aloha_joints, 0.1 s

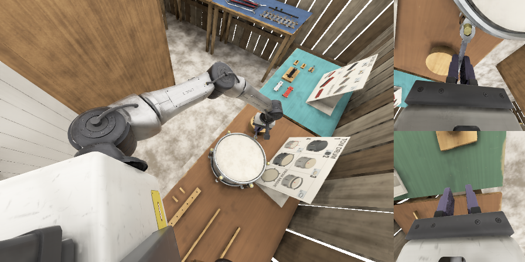R joints 26 1 -147 126 -147 95 -50, -151 -109 133, -28 -24 -93, -45 89 -9, 27. L joints 78 27 -114 56 -81 60 -102, 635 266 178, -2 -1 -100, -76 65 0, 9. Torso joints 759. Base. Head 70 64. Camera 182 58 867, 15 41 -90, 94 -35 0
[1.357, 0.474, -1.984, 0.980, -1.418, 1.051, -1.780, 0.09, 0.452, 0.018, -2.563, 2.205, -2.561, 1.657, -0.879, 0.29, 0.759, 0.000, 0.000, 0.000, 1.215, 1.120]

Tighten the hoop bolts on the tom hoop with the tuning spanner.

[1.348, 0.447, -1.969, 0.935, -1.415, 1.066, -1.944, 0.00, 0.452, 0.018, -2.563, 2.205, -2.561, 1.657, -0.879, 0.29, 0.759, 0.000, 0.000, 0.000, 1.214, 1.120]
